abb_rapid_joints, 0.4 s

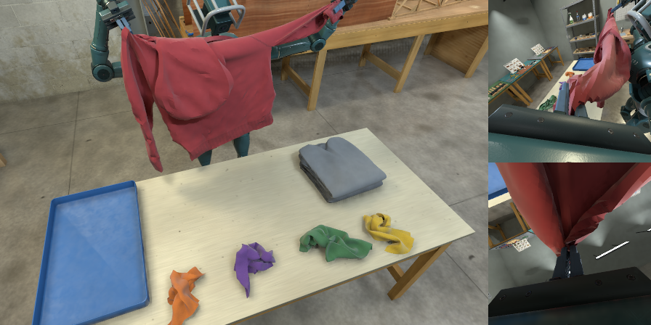R joints 139 82 -52 108 -74 102 -142, 274 -382 1534, 91 24 -34, -16 96 24, 4. L joints 118 85 -44 68 -40 111 -56, 264 480 1514, 49 -83 -25, -81 -33 -48, 5. Torso joints 495. Base. Camera 1432 -355 1938, -67 24 -70, 34 94 0
T_ROB_R: MoveAbsJ [138.8,82.3,-51.6,107.6,-74.2,101.5,-142.0], vmax, fine, tool0;
T_ROB_R: g_MoveTo 4.0;
T_ROB_L: MoveAbsJ [118.4,85.1,-44.2,67.5,-39.5,111.4,-55.9], vmax, fine, tool0;
T_ROB_L: g_MoveTo 5.3;
Set_torso [495.4];
Set_base [0.0,0.0,0.0];

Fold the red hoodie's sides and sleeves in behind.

T_ROB_R: MoveAbsJ [144.6,81.7,-57.3,106.7,-74.2,101.4,-142.0], vmax, fine, tool0;
T_ROB_R: g_MoveTo 0.0;
T_ROB_L: MoveAbsJ [120.6,84.0,-45.2,66.3,-40.2,112.1,-55.1], vmax, fine, tool0;
T_ROB_L: g_MoveTo 0.0;
Set_torso [459.4];
Set_base [-0.1,-0.1,0.0];
